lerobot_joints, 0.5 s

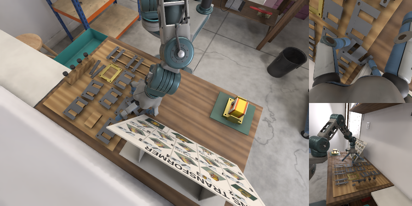R joints -5 -35 37 102 27 53 -52, 549 149 42, -1 -36 -93, 30 89 -35, 83, tips 0 -51 157, 124 0 138, 0 51 158, -124 0 138. Torso joints 591. Base. Camera 758 335 617, -37 -21 -91, -51 86 1
{"j1.pos": -5.2, "j2.pos": -34.9, "j3.pos": 36.8, "j4.pos": 101.9, "j5.pos": 27.0, "j6.pos": 52.6, "j7.pos": -52.4, "grip.pos": 52, "thumb_x.pos": 0.0, "thumb_y.pos": -50.9, "thumb_z.pos": 157.4, "index_x.pos": 124.1, "index_y.pos": 0.0, "index_z.pos": 138.0, "middle_x.pos": 0.0, "middle_y.pos": 50.8, "middle_z.pos": 157.7, "ring_x.pos": -124.0, "ring_y.pos": 0.0, "ring_z.pos": 138.1, "t1.pos": 591.0, "forward.pos": 0.0, "left.pos": 0.0, "turn_left.pos": 0.0}

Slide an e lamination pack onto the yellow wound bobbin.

{"j1.pos": -5.2, "j2.pos": -34.7, "j3.pos": 37.8, "j4.pos": 101.9, "j5.pos": 26.4, "j6.pos": 51.6, "j7.pos": -51.7, "grip.pos": 43, "thumb_x.pos": 0.0, "thumb_y.pos": -42.1, "thumb_z.pos": 157.4, "index_x.pos": 124.1, "index_y.pos": 0.0, "index_z.pos": 138.0, "middle_x.pos": 0.0, "middle_y.pos": 41.1, "middle_z.pos": 157.4, "ring_x.pos": -124.4, "ring_y.pos": 0.0, "ring_z.pos": 138.2, "t1.pos": 591.0, "forward.pos": -0.1, "left.pos": 0.0, "turn_left.pos": 0.0}
